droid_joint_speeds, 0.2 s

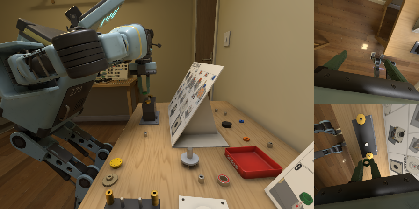R joints 130 32 -82 108 -81 100 -13, 474 -117 158, 0 -1 -100, 100 -1 0, 21. L joints 136 66 -73 108 105 -115 47, 447 363 247, 0 0 -100, 0 -100 0, 110. Torso joints 300. Base. Camera 570 -757 297, -6 95 -30, 100 5 -5

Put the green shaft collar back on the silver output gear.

[0.00, -0.33, -0.01, -0.27, -0.03, 0.00, 0.06, 0.86, -0.01, 0.00, 0.00, 0.00, 0.00, 0.01, 0.00, 0.00, 0.002, 0.000, 0.000, 0.00]
